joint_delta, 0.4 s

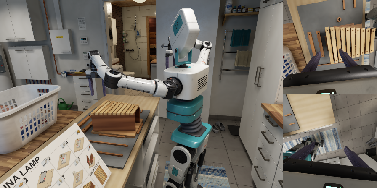R joints -8 122 34 104 -53 103 -150, 349 -368 322, 0 0 -100, 0 -100 0, 128. L joints 112 49 -92 73 -80 108 139, 517 352 255, 0 -1 -100, -92 -38 0, 80. Torso joints 409. Base. Camera -419 1098 647, 57 -75 -33, -80 -60 -3

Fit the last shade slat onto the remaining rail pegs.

L569475433462544505481499 B500500500
